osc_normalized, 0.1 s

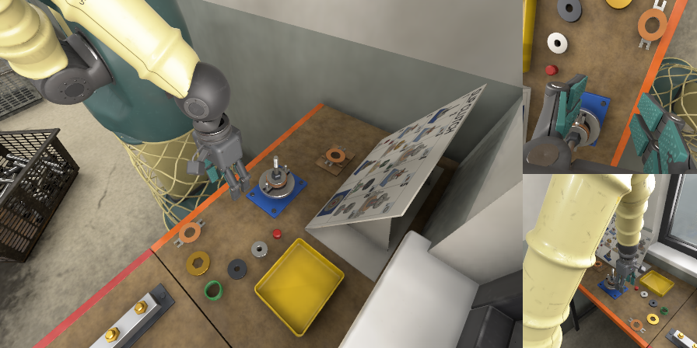R 566 -102 147, 0 -1 -100, -100 -3 0, 66. Base. Camera 874 -261 588, -47 40 -79, 71 70 -7

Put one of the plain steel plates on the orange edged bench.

[0.028, 0.101, 0.049, -0.001, 0.007, 0.000, -0.24, 0.000, 0.000, 0.000]
